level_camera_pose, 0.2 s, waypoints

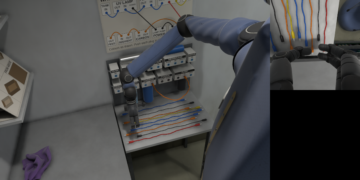R -102 1050 1016, 1 100 -4, 16 -4 -99, 18, tips 0 -21 159, 15 19 160, -15 19 160. Base. Camera 1883, -6 61 79, 100 9 0
R475763504501600496516496401018t500500500i500500500m500500500 B500500500

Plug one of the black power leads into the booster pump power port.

R472770499501600496523495403018t500499501i500501500
